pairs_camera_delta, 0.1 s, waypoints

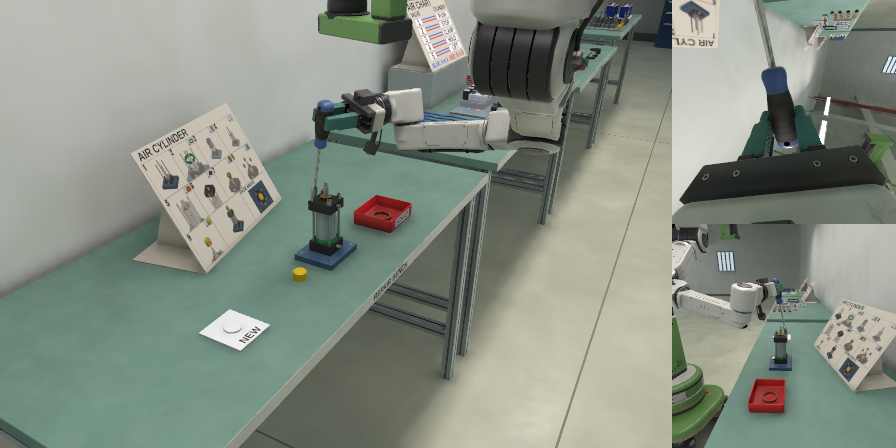R -23 -213 1190, -80 24 -55, 58 55 -60, 32. Base. Camera 684, 1 -89 -45

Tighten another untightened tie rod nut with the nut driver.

position x=-19 y=-12 z=+19 rotation rx=-6.1 ry=+6.6 rz=-1.4 grip=-32 | base forward=+0 left=+0 turn_left=+0.0
